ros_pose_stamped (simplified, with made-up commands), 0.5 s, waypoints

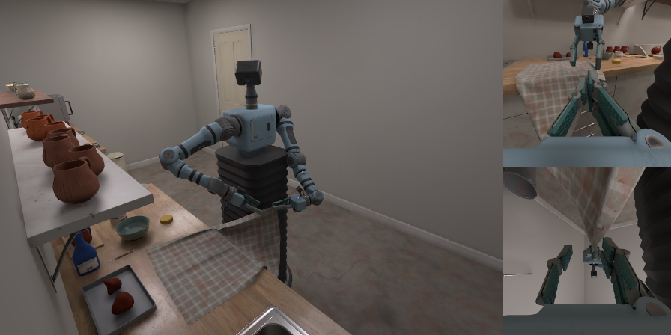R 287 -232 1015, 37 69 -62, -88 47 0, 50. L 322 -136 991, -38 -93 0, -93 38 0, 2. Camera 1102 -954 1678, -70 60 -39, 67 74 -4
right_pose: {position: {x: 0.2868, y: -0.2320, z: 1.0150}, orientation: {x: -0.461, y: 0.773, z: 0.224, w: 0.372}}
right_gripper: {position: 0.0502}
left_pose: {position: {x: 0.3221, y: -0.1359, z: 0.9910}, orientation: {x: 0.394, y: -0.585, z: 0.396, w: 0.587}}
left_gripper: {position: 0.0017}

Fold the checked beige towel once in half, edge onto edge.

right_pose: {position: {x: 0.2805, y: -0.2322, z: 1.0157}, orientation: {x: -0.492, y: 0.761, z: 0.229, w: 0.356}}
left_pose: {position: {x: 0.3219, y: -0.1358, z: 0.9911}, orientation: {x: 0.394, y: -0.586, z: 0.396, w: 0.588}}
left_gripper: {position: 0.0002}
